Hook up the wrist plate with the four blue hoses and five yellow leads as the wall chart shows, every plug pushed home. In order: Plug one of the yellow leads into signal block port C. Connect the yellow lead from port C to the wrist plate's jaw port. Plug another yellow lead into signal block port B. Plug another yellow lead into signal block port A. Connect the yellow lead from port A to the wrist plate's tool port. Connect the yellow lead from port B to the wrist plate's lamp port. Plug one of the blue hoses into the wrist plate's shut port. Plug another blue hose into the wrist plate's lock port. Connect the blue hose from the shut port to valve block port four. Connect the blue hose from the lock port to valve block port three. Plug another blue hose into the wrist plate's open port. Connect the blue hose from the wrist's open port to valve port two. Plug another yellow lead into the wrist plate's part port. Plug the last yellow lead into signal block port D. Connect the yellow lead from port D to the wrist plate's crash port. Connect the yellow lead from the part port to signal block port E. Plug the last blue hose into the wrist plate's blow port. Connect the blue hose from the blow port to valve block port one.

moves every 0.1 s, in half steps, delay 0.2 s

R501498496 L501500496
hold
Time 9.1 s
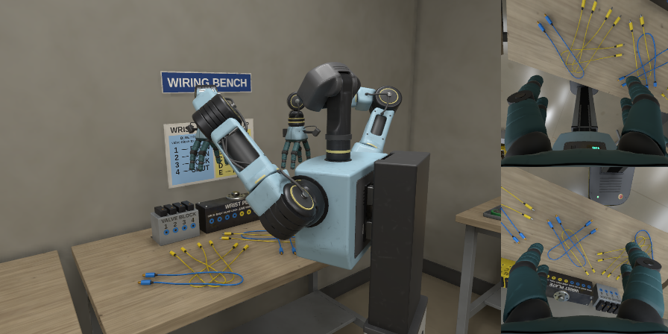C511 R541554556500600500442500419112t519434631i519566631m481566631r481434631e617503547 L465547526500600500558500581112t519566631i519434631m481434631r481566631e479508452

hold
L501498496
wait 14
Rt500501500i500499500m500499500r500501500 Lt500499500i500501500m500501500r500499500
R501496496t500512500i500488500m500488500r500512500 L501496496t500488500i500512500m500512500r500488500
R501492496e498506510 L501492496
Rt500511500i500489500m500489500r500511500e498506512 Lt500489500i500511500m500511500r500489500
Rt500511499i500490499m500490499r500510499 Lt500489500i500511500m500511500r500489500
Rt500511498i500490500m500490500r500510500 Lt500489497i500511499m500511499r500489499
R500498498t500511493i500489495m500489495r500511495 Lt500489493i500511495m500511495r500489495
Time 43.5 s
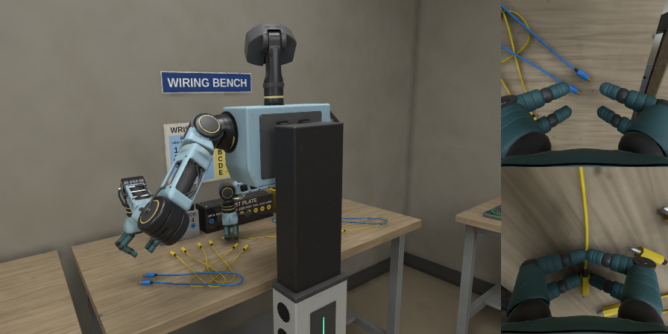C511 R477643589508600499500499400000t519495611i519508611m481513608r481488608e547570597 L409616502505600493417500444034t519525610i519475610m481475610r481525609e446565441

hold
R504478501
R506452501500502500500
R511414506500508500500
R522392512500520500500
R545400529500542498500
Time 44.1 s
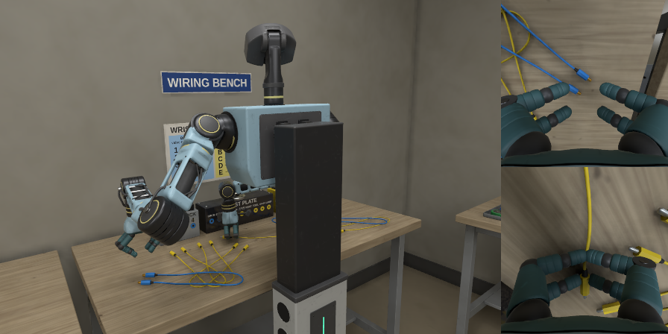C511 R477641589508600499500499400000t519496610i519508610m481512608r481489608e548569598 L409616502505600493417500444034t519525610i519475610m481475610r481525609e446565441

R565422543500564498500
R581454556499580496500
R588478561499588496500
R589494566498592498500
R582506571498590498500
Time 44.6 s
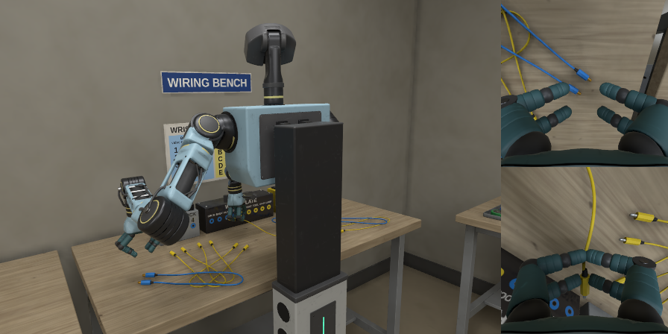C511 R486624595507600497470500405000t519496610i519508610m481512608r481489608e558567603 L409616502505600493417500444034t519525610i519475610m481475610r481525609e446565441

R561526577498578498500
R534546580500560498500
R504548576500538498500
R484538564
R480520543
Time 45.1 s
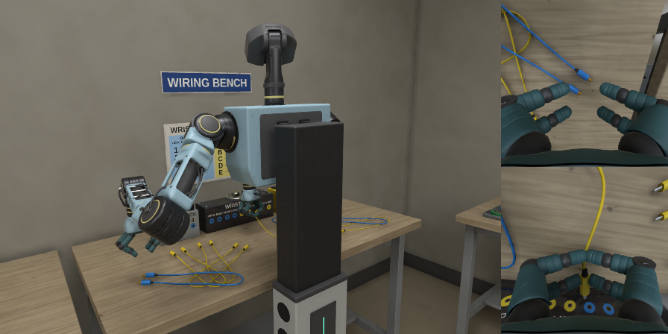C511 R499626609506600492423499436000t519496610i519508610m481512608r481489608e572566603 L410615502505600493417500444034t519525610i519475610m481475610r481525609e446565441

hold
hold
hold
hold
hold
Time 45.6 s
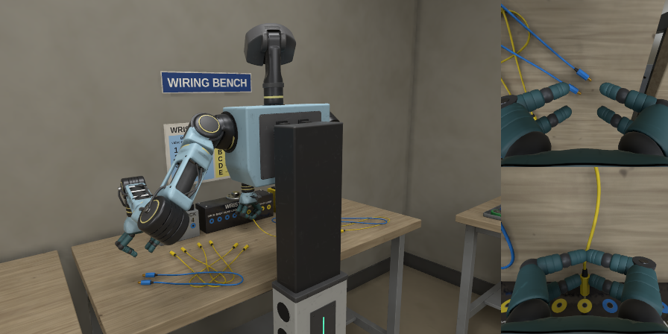C511 R497631618506599491418500443000t519496610i519508610m481512608r481489608e567567603 L409616502505600493417500444034t519525610i519475610m481475610r481525609e446565440

hold
hold
R500500498
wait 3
R497498507500502500500
R492498513502504500500
R488498518
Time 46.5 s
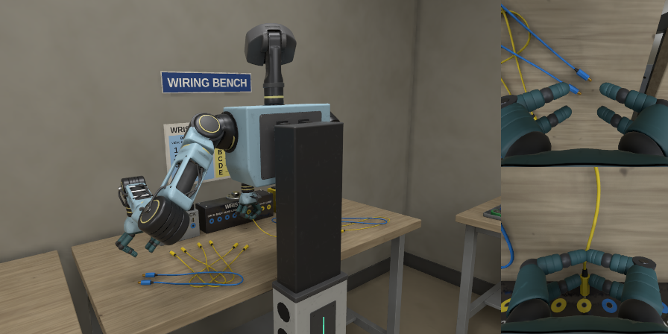C511 R497631618505600492418500442000t519496610i519508610m481512608r481489608e567567603 L410616502505600493417500444034t519525610i519475610m481475610r481525609e446565441

R488498518
R489498516
R491498517
R489498516
R488498518
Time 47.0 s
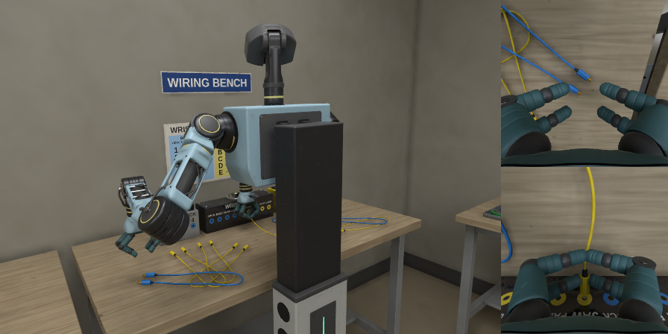C511 R494631621505600492417500444000t519496609i519508610m481512608r481489608e564566604 L409616502505600493417500444034t519525610i519475610m481475610r481525609e446565441

R488500518
R490500519
R491500517
hold
R500500502
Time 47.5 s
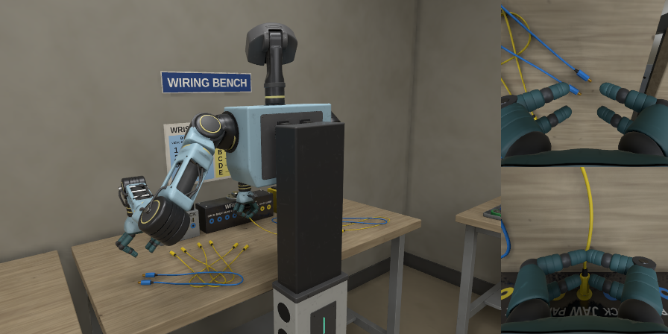C511 R493631623505600493417500444000t519496609i519508610m481512608r481489608e562566604 L410615502505600493417500444034t519525610i519475610m481475610r481525609e446565441

R503498496
R505498495
hold
hold
hold
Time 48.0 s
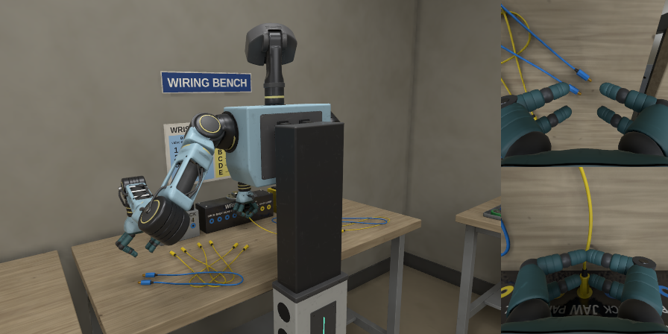C511 R493631623505600493417500444000t519496609i519508610m481512608r481489608e562566604 L410615502505600493417500444034t519525610i519475610m481475610r481525609e446565441

hold
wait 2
Rt500502496i500493493m500494495r500506495
R503500496t500489499i500506498m500505500r500495500
Rt500480500i500516500m500513502r500487502
Rt500481501i500519501m500514502r500486502
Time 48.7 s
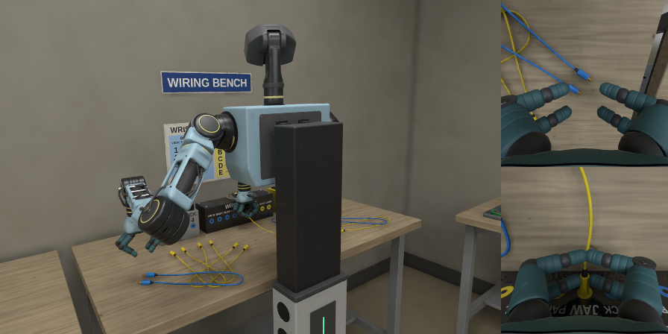C511 R493631623505600493417500444000t519495609i519508609m481512608r481488608e562566604 L409616502505600493417500444034t519525610i519475610m481475610r481525609e446565440

Rt500487501i500514502
Rm500505500
Ri500502500m500501500r500498500
R502496500
R502480498
R506460491
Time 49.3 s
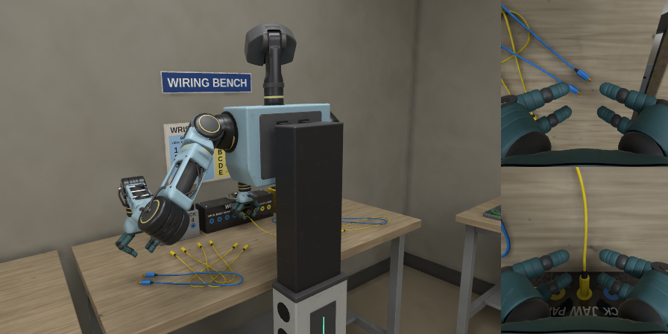C511 R493631623505600493417500444034t519475610i519525610m481525609r481475610e563566604 L410616502505600493417500444034t519525610i519475610m481475610r481525609e446565441

R522446461500504502500
R534444427502510502500
R531458390502528500500
R516476363500546500500
R498492349498562500500
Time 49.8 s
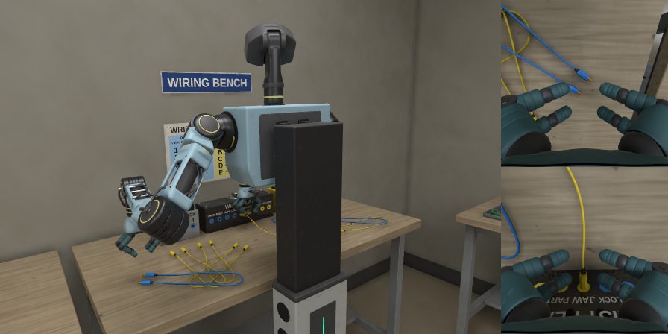C511 R495624618504600493416500445034t519475610i519525610m481525609r481475610e567565604 L409616502505600493417500444034t519525610i519475610m481475610r481525609e446565440

R484502346498570500500
R476508349498576500500
R473508350498578500500
R473510352498578502500
R474514357498576502500
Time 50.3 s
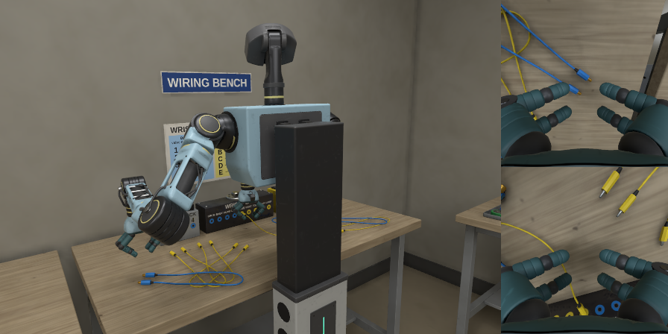C511 R495622590501600493402500482034t519475610i519525610m481525609r481475610e570573596 L409616502505600493417500444034t519525610i519475610m481475610r481525609e446565441

R474534367500570502500
R479556386500562500500e482534423
R486572422500542500500
R494574456
R499556484500510502500
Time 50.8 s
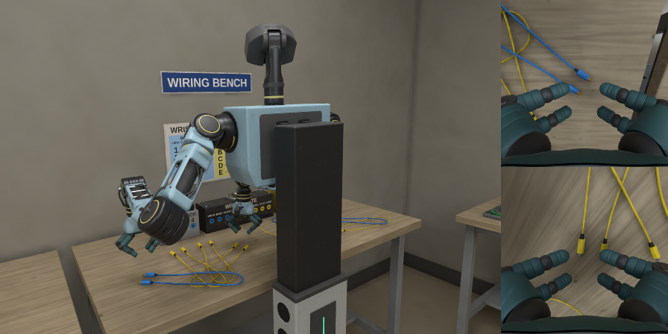C511 R490626565498600493404500528035t519475610i519525610m481525609r481475610e565583580 L409616502505600493417500444034t519525610i519475610m481475610r481525609e446565441

hold
hold
hold
hold
hold
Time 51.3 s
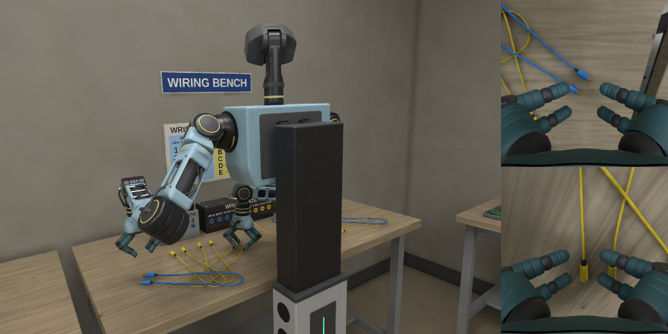C511 R488637558497600493409500542035t519475610i519525610m481525609r481475610e565585575 L409616502505600493417500444034t519525610i519475610m481475610r481525609e446565441

R504516499500498500500t500504500i500496500m500495500r500504500
R505532497500496500500
R505538497t500504500i500496500r500504500
R504534499t500506500i500494500m500495500r500505500
Rm500495500r500505500
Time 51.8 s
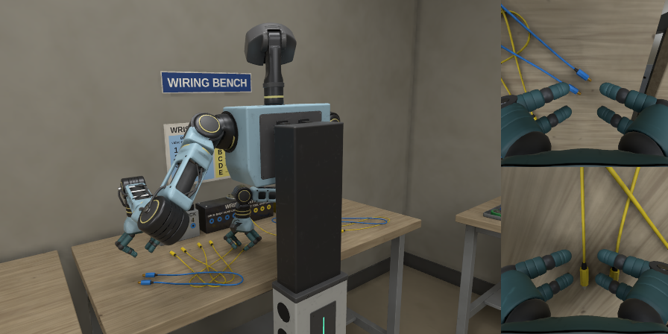C511 R488639557497600493409500541030t519477610i519523610m481522609r481477610e565585575 L409616502505600493417500444034t519525610i519475610m481475610r481525609e446565441

R504512501t500506500i500494500m500495500r500505500
Rt500506499i500494499m500495500r500505500
Rt500506499i500494499m500496500r500504500
R502506500t500505500i500495500m500496501r500504501
R502504500498500502500t500505500i500495500m500496501r500504501
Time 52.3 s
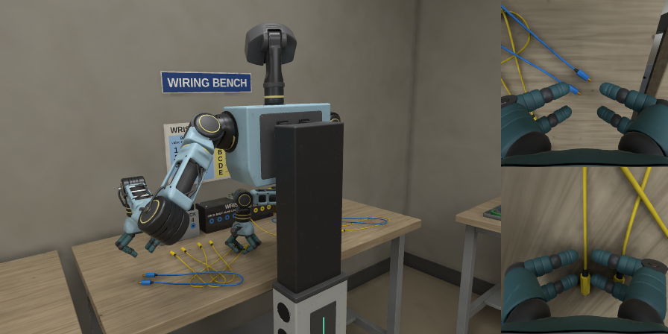C511 R488643557497600493408500540014t519485609i519516609m481516608r481483608e565585574 L410616502505600493417500444034t519525610i519475610m481475610r481525609e446565441

Rt500505500i500495500m500501501r500499501
Rt500505500i500495500m500502501r500498501
Rt500505500i500495500r500498501
Rt500505500i500495500
Rt500506499i500494499
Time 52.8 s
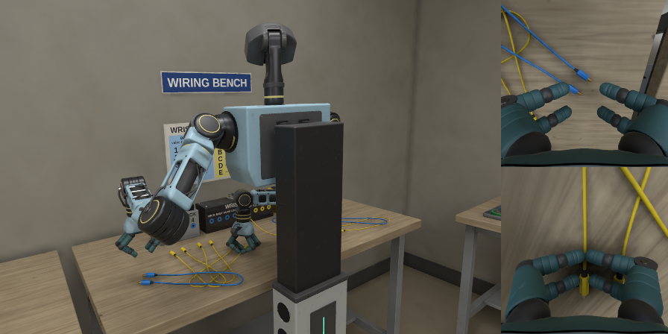C511 R488643557497600493408500540000t519493609i519509610m481513607r481486607e565585574 L409616502505600493417500444034t519525610i519475610m481475610r481525609e446565441

Rt500502497i500496497m500499500r500501500
Rt500506495i500491493m500493497r500507497
Rt500509492i500486488m500488493r500512493
Rt500510491i500485487m500488492r500512492
Ri500486488m500489493r500511493
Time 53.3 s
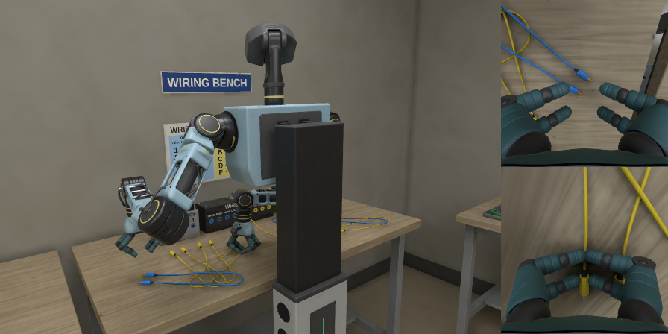C511 R488643557496600493408500540000t519495610i519508610m481512607r481487607e566585574 L409616502505600493417500444034t519525610i519475610m481475610r481525609e446565441

Rt500509492
hold
R502490500
R502470500
R507436507500498500500
R517402517500496500500
R537392542500488500500
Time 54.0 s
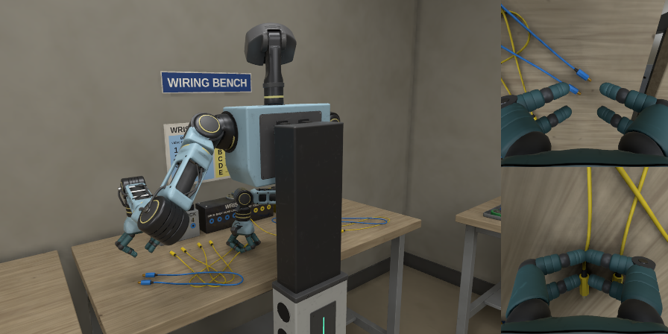C511 R488641557496600493408500540000t519495609i519507609m481511607r481488607e566585574 L409616502505600493417500444034t519525610i519475610m481475610r481525609e446565441

R566408573500476500500
R589438602500466500500
R603468621500460498500
R610486631498458498500
R611494633498458498500
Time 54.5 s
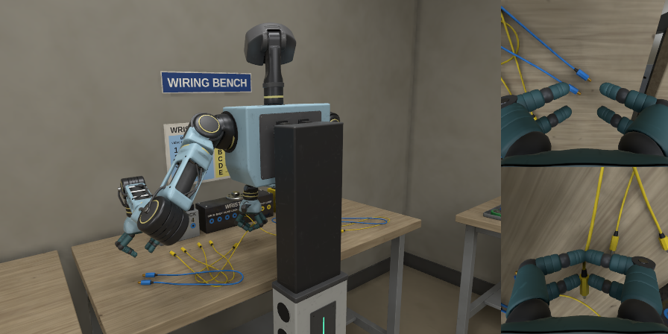C511 R496625567496600492405499531000t519495609i519507609m481511607r481488607e573581582 L409616502505600493417500444034t519525610i519475610m481475610r481525609e446565441

R613498633500458498500
R611498633500458498500
R611498633500458500500
R611498633500458500500
R611498635500458500500
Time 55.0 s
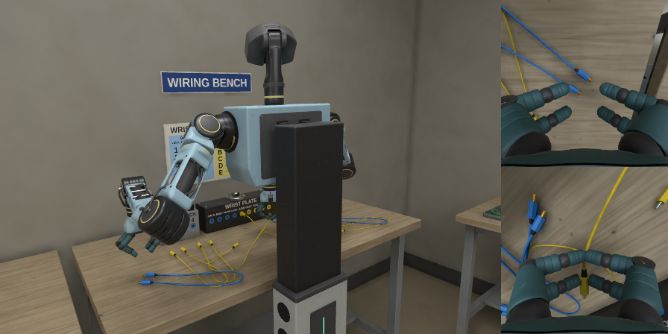C511 R520623595500600491400500499000t519495609i519507609m481511607r481488607e594566594 L410615502505600493417500444034t519525610i519475610m481475610r481525609e446565441

R611498635500458498500
R611498635500458498500
R611498635500458498500
R609500637502458500500
R609502637502458500500
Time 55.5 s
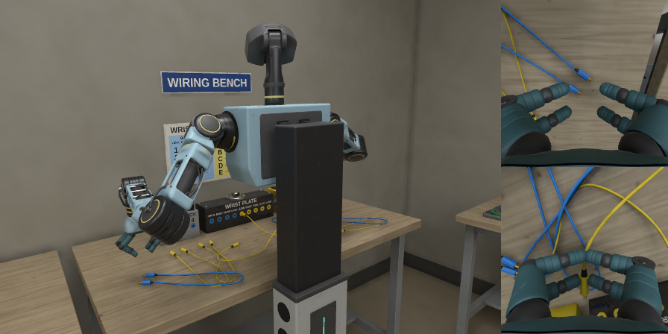C511 R539623620502599490404500473000t519495609i519507609m481511607r481488607e607549598 L410615502505600493417500444034t519525610i519475610m481475610r481525609e446565441

R591516633502462500500
R563536628502468498500
R526548609502478498500
R496544587502486498500
R479528557
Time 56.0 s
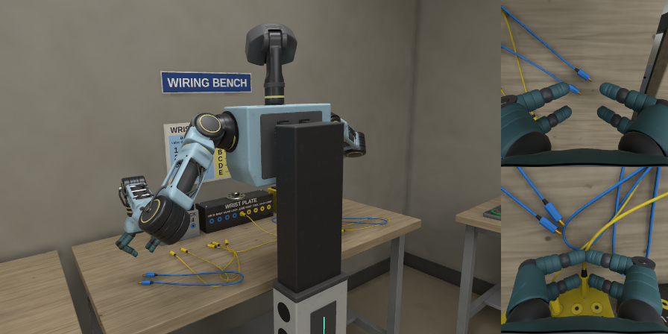C511 R560626650504599491415499447000t519495609i519507609m481511607r481488607e607546601 L410615502505600493417500444034t519525610i519475610m481475610r481525609e446565441

R480514531
hold
R496502501502500498500
hold
hold
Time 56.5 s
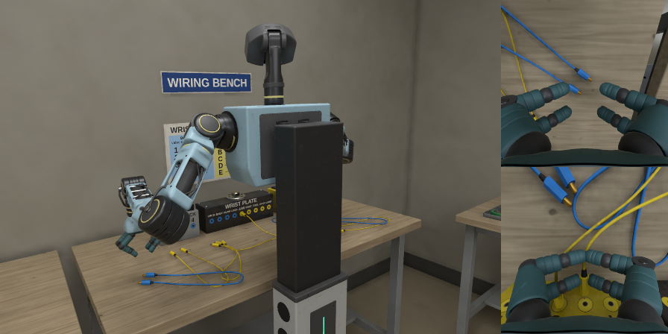C511 R557631660505599491418499443000t519495609i519507609m481511607r481488607e596553604 L410615503505600493417500444034t519525610i519475610m481475610r481525609e446565441

hold
R493498503502500500500
R491498506
R488498510
R487498514502502500500
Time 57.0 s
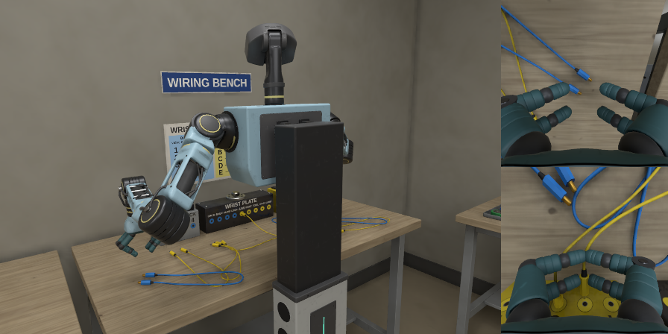C511 R557631660506600492417500444000t519495609i519507609m481511607r481488607e596553604 L410615503505600493417500444034t519525610i519475610m481475610r481525609e446565441

R487498516
R489498516
R489498516
R486500518
R486500518
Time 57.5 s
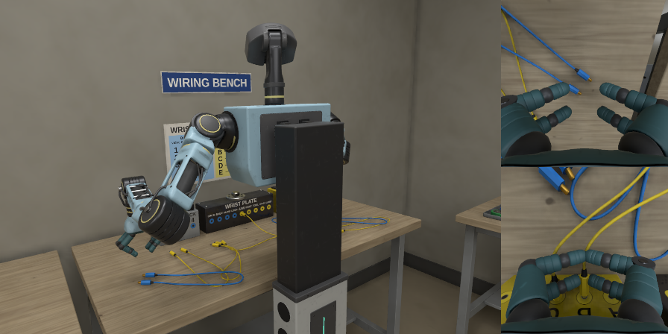C511 R555631663505600493417500444000t519495609i519507609m481511607r481488607e592554606 L410615502505600493417500444034t519525610i519475610m481475610r481525609e446565441

R486500518
R486500518
R492500511
R497500504
R501500496
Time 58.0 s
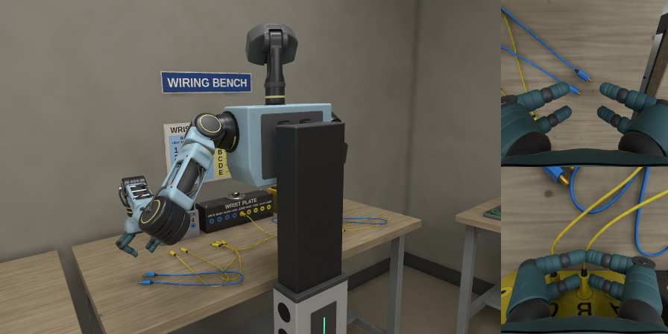C511 R554631664505600493417500445000t519495609i519507609m481511607r481488607e589555607 L410615502505600493417500444034t519525610i519475610m481475610r481525609e446565441

R501500496
R501500496
hold
hold
hold
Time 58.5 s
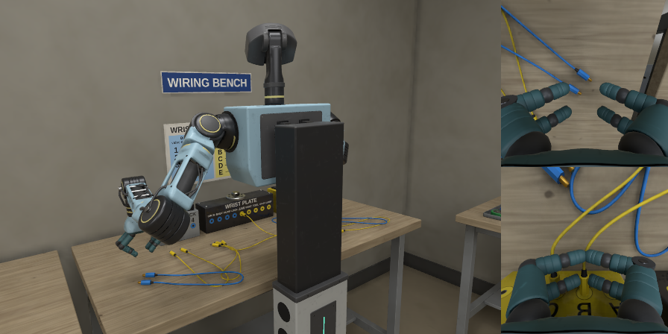C511 R554631664505600493417501444000t519495609i519507609m481511607r481488607e591554606 L410615502505600493417500444034t519525610i519475610m481475610r481525609e446565441

Rt500507494i500488491m500491494r500510494
Rt500500497i500496495m500496497r500505497
Rt500492499i500505499m500502501r500499501
Rt500490500i500508500m500504502r500497502
Rt500490501i500509501m500504502
Rt500495501i500506501r500498502
Rt500499500i500502500
hold
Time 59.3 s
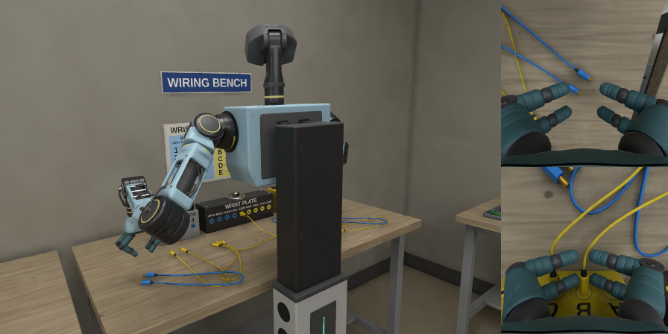C511 R554631664505600493417500444011t519486609i519513609m481514609r481486608e591554606 L410615502505600493417500444034t519525610i519475610m481475610r481525609e446565441

R502490498
R503474496m500499500r500499501
R510454479500500502500
R522442449502500502500
R504446415504498503500r500500499
R462462389505496505500
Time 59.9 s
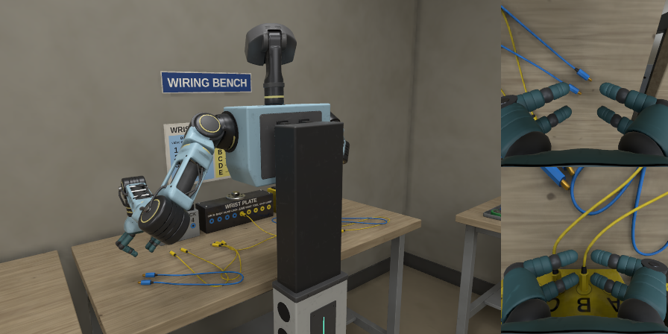C511 R554628664505600493417501444014t519485609i519515609m481515609r481484610e593553606 L410615503505600493417500444034t519525610i519475610m481475610r481525609e446565441

R414482382505494505500
R380496384507494507500
R362504390507494507500e469536500
R355504395508494510500
R353504395508494510500
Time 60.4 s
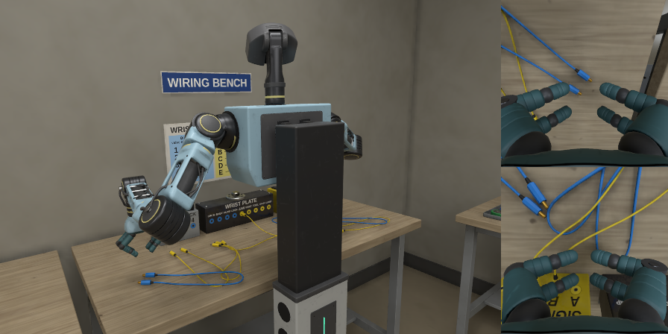C511 R545621645503600498418501442014t519485609i519515609m481515609r481484609e603549602 L410615502505600493417500444034t519525610i519475610m481475610r481525609e446565441

R355504395508494510500
R355504397508494510500
R355506397509494508500
R355506397509494508500
R355506397509494508500
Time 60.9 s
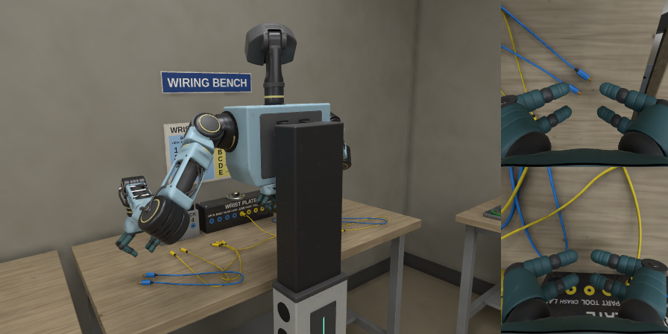C511 R516623625498600504421500439014t519485609i519515609m481515609r481484609e591560602 L410615502505600493417500444034t519525610i519475610m481475610r481525609e446565441

R354504399510494510500
R357504398510494510500
R357504398510494510500
R357506398510494510500
R362514403508494510500
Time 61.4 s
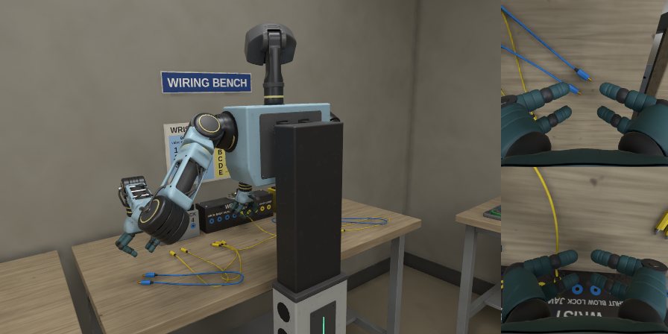C511 R487624605493599510423501436014t519485609i519515609m481515609r481484609e567571598 L409616502505600493417500444034t519525610i519475610m481475610r481525609e446565441

R371532408508494510500
R398550428
R436564453505498507500
R472558476
R494540491
